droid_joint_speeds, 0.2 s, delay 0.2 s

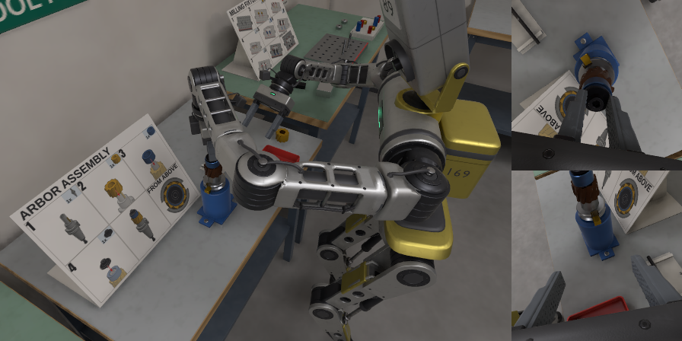R joints 42 50 -37 126 -103 66 -6, 425 -88 1004, 35 69 -64, 89 -45 0, 78. L joints 98 20 -86 75 -84 98 -96, 508 78 1033, 0 0 -100, -46 89 0, 24. Torso joints 404. Base. Camera 241 727 1642, 16 -70 -70, -97 -23 1

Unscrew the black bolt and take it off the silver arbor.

[0.00, 0.00, 0.00, 0.00, 0.00, 0.00, 0.00, 0.29, -0.05, -0.01, 0.08, -0.01, -0.04, 0.05, -2.03, 0.78, 0.000, 0.000, 0.000, 0.00]
